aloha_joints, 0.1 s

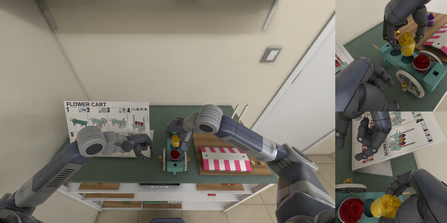R joints 36 67 -74 114 58 -78 12, 441 -36 152, 10 -6 -99, 59 81 1, 37, tips 15 17 124, 24 69 125, 6 69 125, -10 43 56, -22 42 51. L joints 66 55 -82 126 65 -73 35, 374 81 137, -18 -36 -91, -90 43 0, 14, tips 15 -26 124, 15 -68 126, 7 -44 74, -10 -40 66, -22 -40 59. Torso joints 538. Base. Head 0 41. Camera 117 0 607, 75 0 -66, 0 -100 0
[1.144, 0.958, -1.432, 2.207, 1.136, -1.266, 0.607, 0.15, 0.015, -0.026, 0.124, 0.015, -0.068, 0.126, 0.007, -0.044, 0.074, -0.010, -0.040, 0.066, -0.022, -0.040, 0.059, 0.636, 1.170, -1.285, 1.983, 1.016, -1.368, 0.217, 0.38, 0.015, 0.017, 0.124, 0.024, 0.069, 0.125, 0.006, 0.069, 0.125, -0.010, 0.043, 0.056, -0.022, 0.042, 0.051, 0.538, 0.000, 0.000, 0.000, 0.000, 0.721]

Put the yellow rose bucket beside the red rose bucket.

[1.144, 0.958, -1.432, 2.207, 1.136, -1.266, 0.607, 0.15, 0.015, -0.026, 0.124, 0.015, -0.068, 0.126, 0.006, -0.044, 0.074, -0.010, -0.040, 0.066, -0.022, -0.040, 0.059, 0.636, 1.146, -1.311, 1.987, 0.982, -1.353, 0.223, 0.23, 0.016, 0.030, 0.122, 0.023, 0.062, 0.124, 0.006, 0.063, 0.123, -0.010, 0.043, 0.056, -0.022, 0.042, 0.051, 0.538, 0.000, 0.000, 0.000, 0.000, 0.722]
